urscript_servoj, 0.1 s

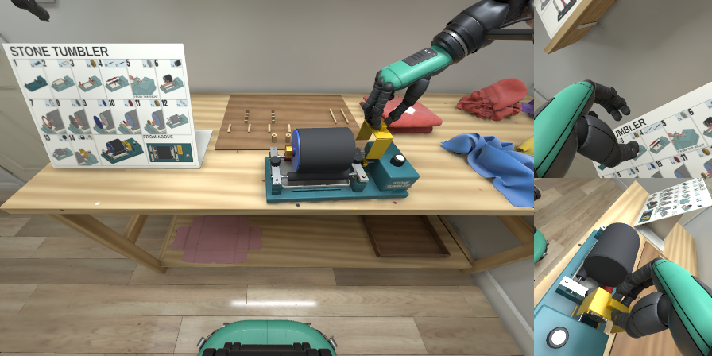R joints 111 58 -81 81 125 -88 -64, 549 -250 158, -1 1 -100, -1 100 1, 7, tips 15 34 124, 24 56 125, 6 57 125, -10 43 56, -22 42 51. L joints 145 76 -94 114 64 -73 49, 574 335 353, 48 9 -87, -86 -15 -49, 38, tips 15 -20 125, 24 -73 125, 6 -73 125, -10 -40 66, -21 -39 59. Torso joints 144. Base. Head 0 34. Camera 200 0 376, 65 0 -76, 0 -100 0
servoj([1.9344, 1.0121, -1.4160, 1.4071, 2.1893, -1.5445, -1.1105]) # right
rq_move(236) # right
set_thumb([0.015, 0.034, 0.124]) # right
set_index([0.024, 0.056, 0.125]) # right
set_middle([0.006, 0.057, 0.125]) # right
set_ring([-0.010, 0.043, 0.056]) # right
set_little([-0.022, 0.042, 0.051]) # right
servoj([2.5349, 1.3211, -1.6456, 1.9923, 1.1100, -1.2726, 0.8566]) # left
rq_move(154) # left
set_thumb([0.015, -0.020, 0.125]) # left
set_index([0.024, -0.073, 0.125]) # left
set_middle([0.006, -0.073, 0.125]) # left
set_ring([-0.010, -0.040, 0.066]) # left
set_little([-0.021, -0.039, 0.059]) # left
set_torso([0.144])
set_base([0.000, 0.000, 0.0000])
set_head([0.0015, 0.5997])

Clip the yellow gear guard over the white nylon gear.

servoj([1.9325, 1.0120, -1.4164, 1.4087, 2.1891, -1.5436, -1.1124]) # right
rq_move(255) # right
set_thumb([0.016, 0.047, 0.120]) # right
set_index([0.023, 0.050, 0.123]) # right
set_middle([0.006, 0.051, 0.123]) # right
set_little([-0.021, 0.041, 0.051]) # right
set_middle([0.006, -0.074, 0.125]) # left
set_base([0.000, 0.000, -0.0002])
